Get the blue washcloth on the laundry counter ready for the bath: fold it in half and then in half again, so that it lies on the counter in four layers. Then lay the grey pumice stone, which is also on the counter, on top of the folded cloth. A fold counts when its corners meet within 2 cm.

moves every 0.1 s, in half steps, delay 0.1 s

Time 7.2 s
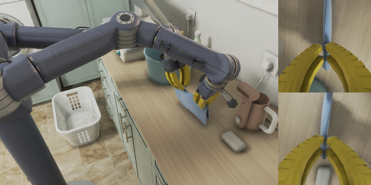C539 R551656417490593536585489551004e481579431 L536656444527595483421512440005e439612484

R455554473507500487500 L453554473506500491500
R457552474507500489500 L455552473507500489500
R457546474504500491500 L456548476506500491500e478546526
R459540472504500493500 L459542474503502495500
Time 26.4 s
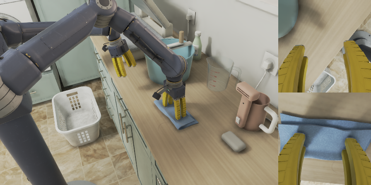C539 R525680434501600498545498411080e459567452 L473659489525596488453501412078e397625553

R500452500502500500500e496454489
R500452500e497452485
R500470498e498474491
Re500494498
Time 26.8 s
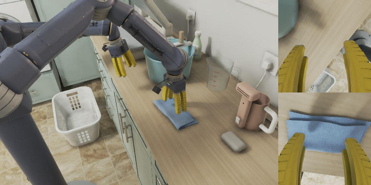C539 R525671434501600500546499411081e458559450 L473659489525596488453501412078e397625553

R500500500
hold
R500502500
R508518502
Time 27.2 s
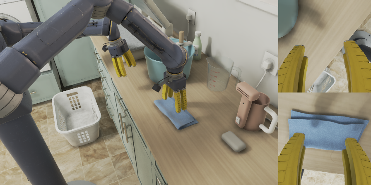C539 R525670434500600500546500411081e458558450 L473659489525596488453501412078e397625553

R516536502
R516542502
R512536501
R506528499
